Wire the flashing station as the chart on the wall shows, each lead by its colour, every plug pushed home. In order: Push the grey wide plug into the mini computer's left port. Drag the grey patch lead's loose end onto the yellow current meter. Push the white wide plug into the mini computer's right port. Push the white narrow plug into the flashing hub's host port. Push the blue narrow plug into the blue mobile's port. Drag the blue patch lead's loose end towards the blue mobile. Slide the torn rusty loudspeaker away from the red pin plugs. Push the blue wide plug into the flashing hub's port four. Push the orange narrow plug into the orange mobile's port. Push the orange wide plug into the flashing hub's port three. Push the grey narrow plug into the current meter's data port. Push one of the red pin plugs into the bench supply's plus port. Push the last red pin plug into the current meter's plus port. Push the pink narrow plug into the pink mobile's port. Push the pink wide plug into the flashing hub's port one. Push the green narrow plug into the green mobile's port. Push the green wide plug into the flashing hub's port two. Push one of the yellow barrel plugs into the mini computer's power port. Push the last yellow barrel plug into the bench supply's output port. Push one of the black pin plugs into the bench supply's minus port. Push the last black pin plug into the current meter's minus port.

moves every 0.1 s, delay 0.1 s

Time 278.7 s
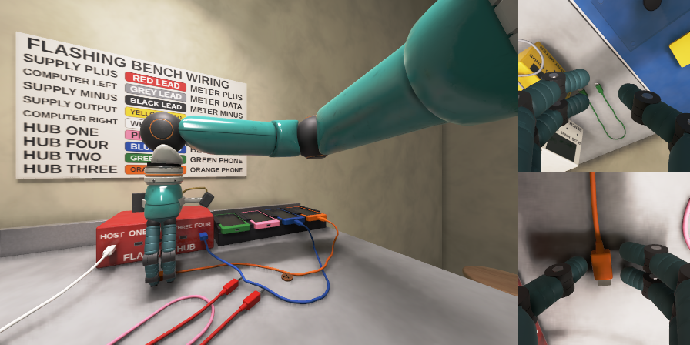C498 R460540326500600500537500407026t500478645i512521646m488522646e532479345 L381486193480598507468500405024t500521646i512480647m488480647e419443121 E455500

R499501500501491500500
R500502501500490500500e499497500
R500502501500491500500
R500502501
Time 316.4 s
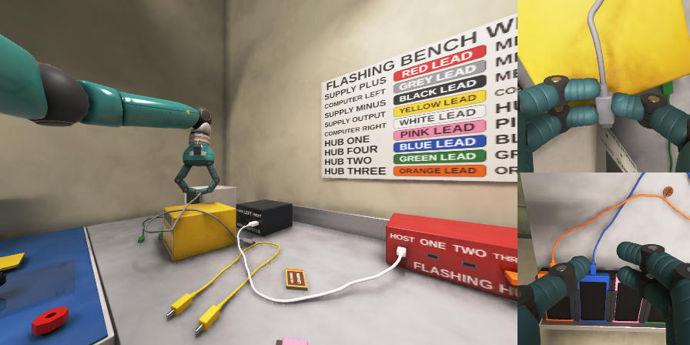C500 R625490240500600500420500561021t500480646i512519647m488519646e621445167 L458517374503599486402500478007t500514629i512490630m488489630e416469320 E522500

L502485493504503501500
L502473488507506501500
L503464483510508501500
L503458479511509501500
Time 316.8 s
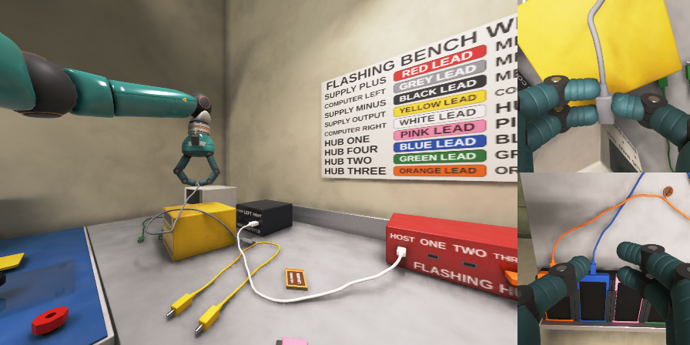C500 R625490240500600500420500561021t500480646i512519647m488519646e621445167 L459506370500600497401500486007t500514629i512490630m488489630e410464317 E522500

L501457477512509501500
L500459477513510500500i500505498m500505498
L500462478513511499500
L502464477513511499500
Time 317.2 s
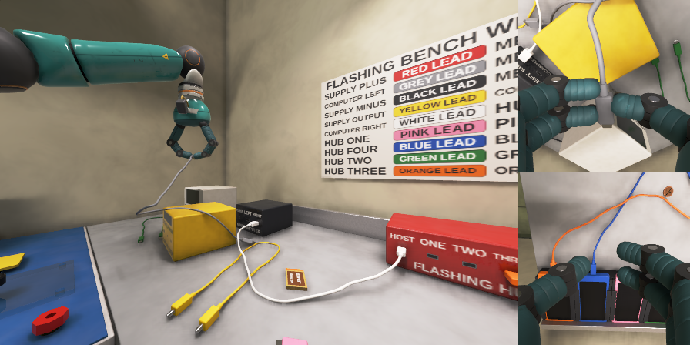C500 R625490240500600500420500561021t500480646i512519647m488519646e621445167 L459490361501599514400501499007t500514629i512490630m488489630e403459312 E522500

L504465475513511498500
L505464474514512498500
L505464474514512498500
L505465475514511498500
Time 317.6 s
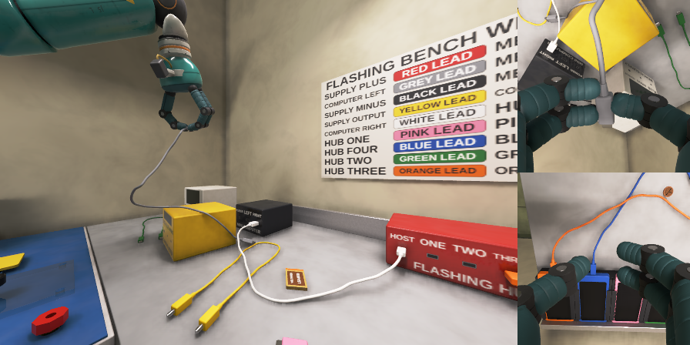C500 R625490240500600500420500561021t500480646i512519647m488519646e621445167 L461474351507593535402501517007t500514629i512490630m488489630e395453305 E522500

L506466476513511497500
L505467477513511496500
L504468479512511495500
L502466480512511494500
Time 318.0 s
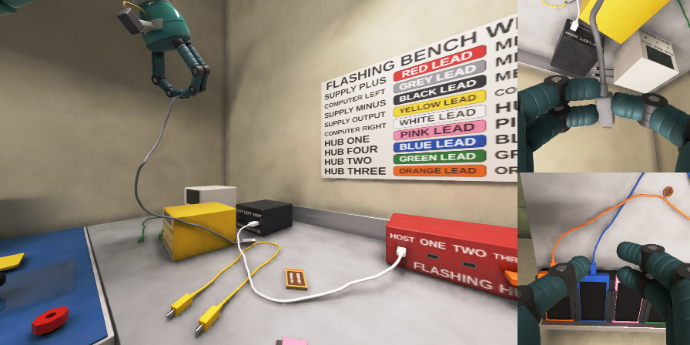C500 R625490240500600500420500561021t500480646i512519647m488519646e621445167 L463459341519584551406501533007t500514629i512490630m488489630e390449299 E522500

L502465480512511493500
L502466480512511494500
L503466481512511494500
L503467482511510494500
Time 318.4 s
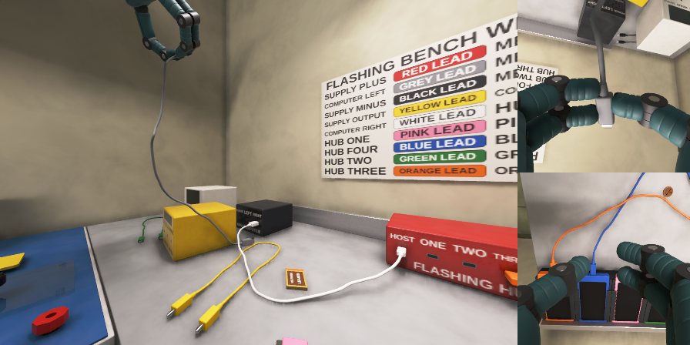C500 R625490240500600500420500561021t500480646i512519647m488519646e621446167 L465441331538569562414501551007t500514629i512490630m488489630e383446289 E522500

L502470484510509494500
L501476489508507495500
L500484493505505497500
R500500500
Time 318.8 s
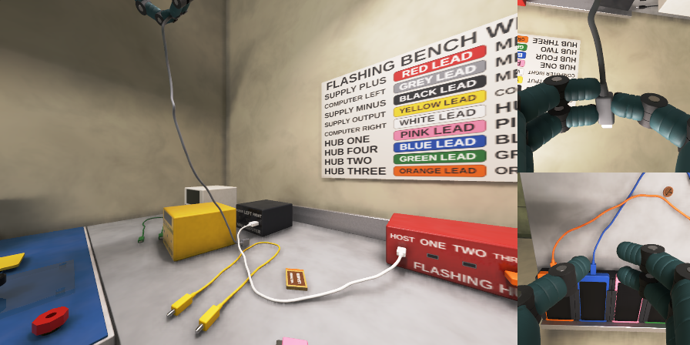C500 R625490240500600500420500561021t500480646i512519647m488519646e621445167 L466431326548559565420500559007t500514629i512490630m488489630e381446286 E522500

L500498499501501500500
hold
L500500500
hold
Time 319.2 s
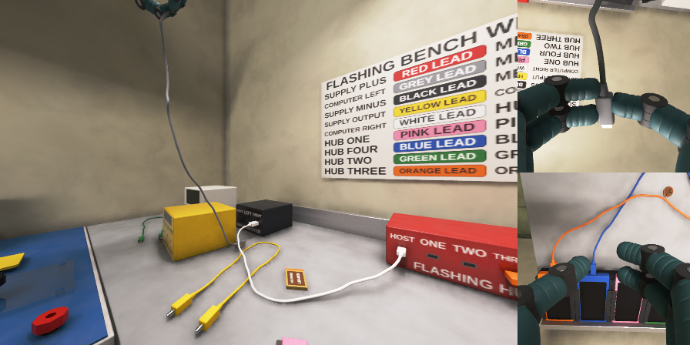C500 R625490240500600500420500561021t500480646i512519647m488519646e621445167 L466430325549557565420500561007t500514629i512490630m488489630e380446285 E522500

hold
hold
hold
hold
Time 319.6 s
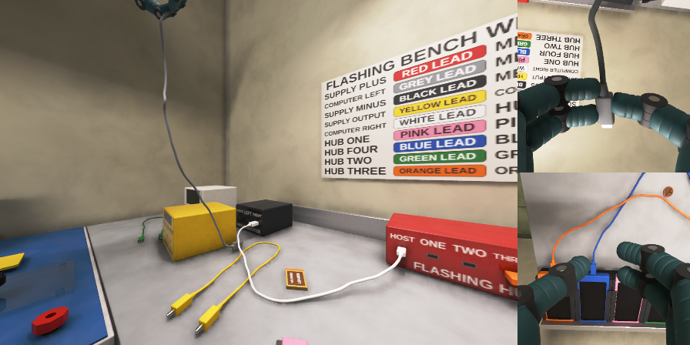C500 R625490240500600500420500561021t500480646i512519647m488519646e621445167 L466430326549557565420500561007t500514629i512490630m488489630e380446285 E522500

hold
hold
hold
L500499500
L500496499501500499500
